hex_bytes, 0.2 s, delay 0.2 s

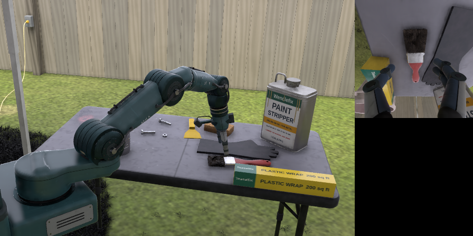R 186 621 1187, 21 98 4, -2 -3 100, 73, tips 0 -44 122, 10 43 123, -10 43 123. Camera 696, 2 40 92, 100 -4 0

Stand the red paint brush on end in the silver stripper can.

7E181F8E380B8228115918007B880080083780D80083780D
